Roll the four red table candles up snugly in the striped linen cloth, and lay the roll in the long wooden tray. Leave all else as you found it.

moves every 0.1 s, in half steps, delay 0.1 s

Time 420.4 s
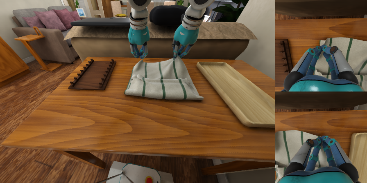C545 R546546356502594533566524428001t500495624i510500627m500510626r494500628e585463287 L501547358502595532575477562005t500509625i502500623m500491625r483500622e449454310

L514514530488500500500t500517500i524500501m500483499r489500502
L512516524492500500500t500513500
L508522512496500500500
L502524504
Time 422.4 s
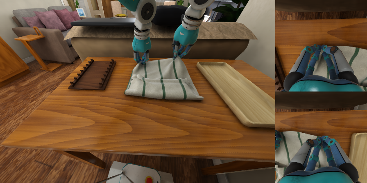C545 R546546356502594533566524428001t500495624i510500627m500510626r494500628e584463287 L504557362502597525575482564005t500509625i508500624m500490624r490500624e454469310

Lt500496497i491500500m500509500r510500500
Lt500496497m500511499r504500497
Lt500484491i480500489m500519488r520500488
Lt500477487i470500479m500530476r532500477
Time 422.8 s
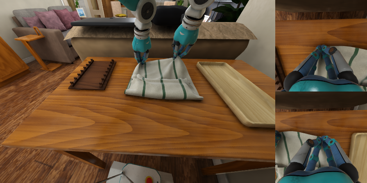C545 R546546356502594533566524428001t500495624i510500627m500510626r494500628e584463287 L504557362502597525575482564003t500508625i504500627m500492628r490500628e454469310

Lt500473482i464500471m500535467r540500469
L498490494502500500500t500477485i469500477m500530475r535500475
L496476490504500500500t500480488i472500481m500527480r532500479
L494464490508500500500t500482489i474500483m500524483r529500482
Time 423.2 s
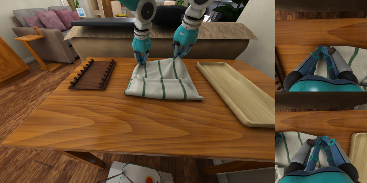C545 R546546356502594533566524428001t500495624i510500627m500510626r494500628e584463287 L505557362502597525575482564000t500505625i503500627m500494626r490500627e454468310

L494462488508500500500t500483490i476500485m500523484r527500483e496448500
L496464488508500500500t500484490i477500486m500522485r526500484e498452498
L494464490508500500500t500484491i478500487m500521486r525500485
L496474492t500485491i479500487m500520487r524500486
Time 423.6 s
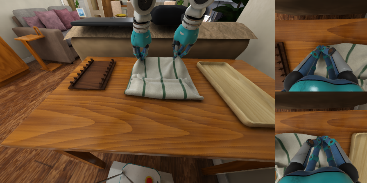C545 R546546356502594533566524428001t500495624i510500627m500510626r494500628e585463287 L503549360502595531575478562000t500505625i504500627m500493626r490500627e452457310

L498486494
Lt500485492i479500488
Lm500519488r523500487
Lt500486492i480500489
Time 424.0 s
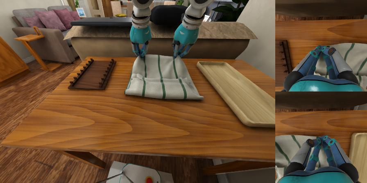C545 R546546356502594533566524428001t500495624i510500627m500510626r494500628e585463287 L503546359502594533575477562000t500505625i505500627m500493626r490500627e451453310

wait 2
R500486496502500500500 L500486496504500500500
R500470492506500498500 L500470492508500498500
R500458490510500498500 L498460488510500498500
R500458490510500500500 L498460486508500500500
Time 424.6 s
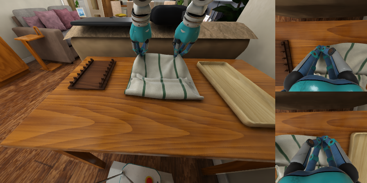C545 R546544356503594534566524429001t500495624i510500627m500510626r494500628e586460287 L503544358502594534575476561000t500505625i505500627m500493626r490500627e451450309

R498464490508500500500e508466494 L498464488508500500500
R500472488506500500500e506468494 L498468488508500500500
R498472488506500500500 L498472488506500500500
R500474488506500500500 L500474488506500500500
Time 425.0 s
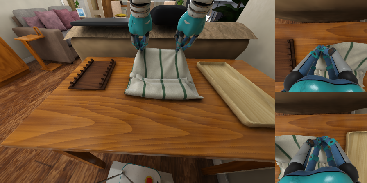C545 R545536354503591541566529431001t500495624i510500627m500510626r494500628e588453285 L503537356503591541575471560000t500505625i505500627m500493626r490500627e451442307

R500476488506500500500 L500474488506500500500
R498476486506500500500 L498474488506500500500
R498480488 L498480492
hold
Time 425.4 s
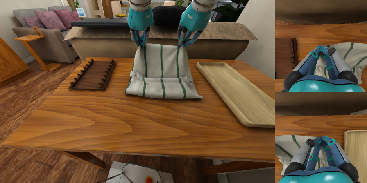C545 R545532352503589545566532432001t500495624i510500627m500510626r494500628e590449284 L503532354503589545575469558000t500505625i505500627m500493625r490500627e451436305

hold
hold
hold
R500488490504500498500 L500488490504500498500
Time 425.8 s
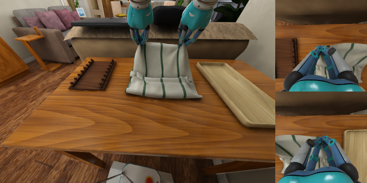C545 R545531351503589546566533432001t500495624i510500627m500510626r494500628e591448283 L502530353503589546575468558000t500505625i505500627m500493625r490500627e451436305

R500480484506500498500 L498480482506500498500
R498476480508500500500 L498476478508500500500
R498478480508500500500 L498478480508500500500
R498480480506500500500 L498482480506500500500
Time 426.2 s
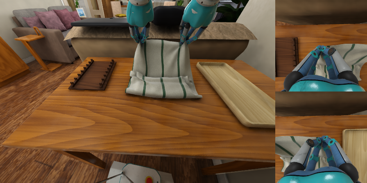C545 R545528348504587549566535434001t500495624i510500627m500510626r494500628e592445282 L502527351503587549575465556000t500505625i505500627m500493625r490500627e451432304

R498480480506502500500 L498482482506500500500
R496482480506500500500 L498482480506500500500
R498484482506500500500 L498482480506500500500e506478484
R498484484506500500500e502482492 L498484480506500500500
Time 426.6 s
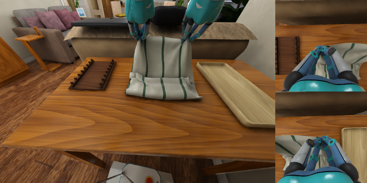C545 R544524344504585553566538435001t500495624i510500627m500510626r494500628e594442280 L502524347504585553575463555000t500505625i505500627m500493625r490500627e452427301

R498484484506500498500e500484494 L500484482506500500500
R498488488 L498488488
hold
hold
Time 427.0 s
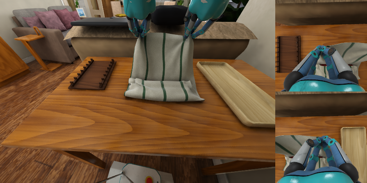C545 R544521341504582557566540437001t500495624i510500627m500510626r494500628e595438279 L502521343504583556575460553000t500505625i505500627m500493625r490500627e453423299

hold
hold
hold
hold
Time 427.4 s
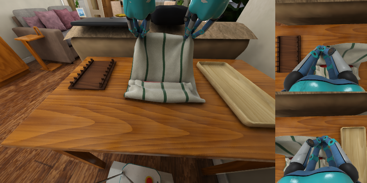C545 R544521341505582556566540437001t500495624i510500627m500510626r494500628e595438279 L501521343504583556575460553000t500505625i505500627m500493625r490500627e453423299

hold
hold
hold
hold
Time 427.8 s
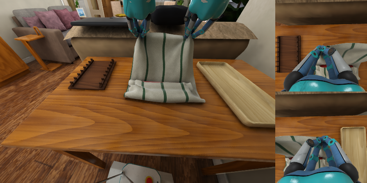C545 R544521341505582556566540437001t500495624i510500627m500510626r494500628e595438279 L501521343504583556575460553000t500505625i505500627m500493625r490500627e453423298

hold
hold
hold
hold
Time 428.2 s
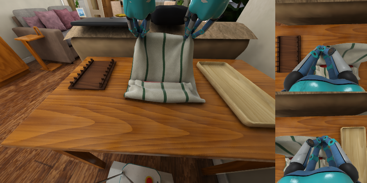C545 R544521341505582556566540437001t500495624i510500627m500510626r494500628e595438279 L501521344504583556575460553000t500505625i505500627m500493625r490500627e453423299

hold
hold
hold
hold
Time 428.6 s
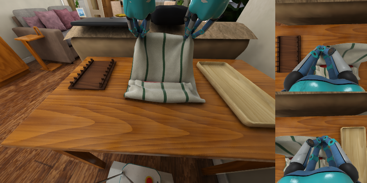C545 R544521341505582556566540437001t500495624i510500627m500510626r494500628e595438279 L501521344504583556575460553000t500505625i505500627m500493625r490500627e453423299

hold
hold
hold
hold
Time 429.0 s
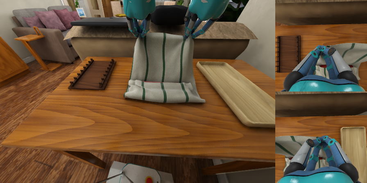C545 R544521341505582556566540437001t500495624i510500627m500510626r494500628e595438279 L501521344504583556575460553000t500505625i505500627m500493625r490500627e453423299

hold
hold
hold
hold
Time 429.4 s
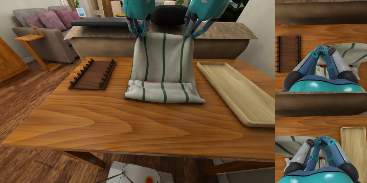C545 R544521341505582556566540437001t500495624i510500627m500510626r494500628e595438279 L501521344504583556575460553000t500505625i505500627m500493625r490500627e453423299

hold
hold
hold
hold
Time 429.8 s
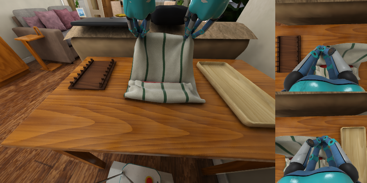C545 R544521341505582556566540437001t500495624i510500627m500510626r494500628e595438279 L501521344504583556575460553000t500505625i505500627m500493625r490500627e453423299

hold
hold
hold
hold
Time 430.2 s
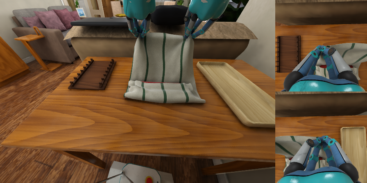C545 R544521341505582556566540437001t500495624i510500627m500510626r494500628e595438279 L501521344504583556575460553000t500505625i505500627m500493625r490500627e453423299

hold
hold
hold
hold
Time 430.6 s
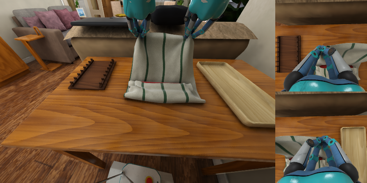C545 R544521341505582556566540437001t500495624i510500627m500510626r494500628e595438279 L501521344504583556575460553000t500505625i505500627m500493625r490500627e453423299

hold
hold
hold
hold
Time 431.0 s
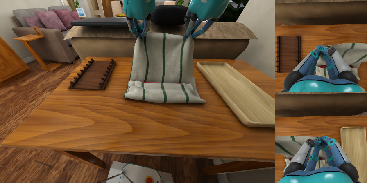C545 R544521341505582556566540437001t500495624i510500627m500510626r494500628e595438279 L501521344504583556575460553000t500505625i505500627m500493625r490500627e453423299

hold
hold
hold
hold
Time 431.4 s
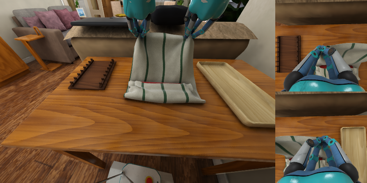C545 R544521341505582556566540437001t500495624i510500627m500510626r494500628e595438279 L501521344504583556575460553000t500505625i505500627m500493625r490500627e453423299

hold
hold
hold
hold
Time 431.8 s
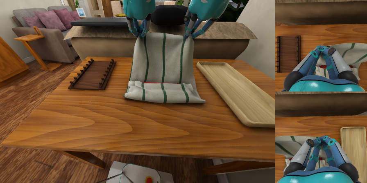C545 R544521341505582556566540437001t500495624i510500627m500510626r494500628e595438279 L501521344504583556575460553000t500505625i505500627m500493625r490500627e453423299

hold
R496492462 L500490462
R494486424 L498484424
R494482410e516474482 L496484408500500500500e510468474
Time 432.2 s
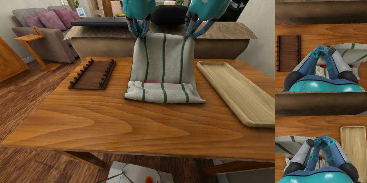C545 R544521338505583556566540437001t500495624i510500627m500510626r494500628e595438278 L501520341504583556575461553000t500505625i505500627m500493625r490500627e453422298

R494490410498500500500e510478486 L494494410e514474476
R494500414494500500500e508488490 L492504416496500500500e516484482
R496508418494500500500e506496496 L494510416494500500500e518492486
R496516420492500502500e500504502 L494516418492500500500e520500490
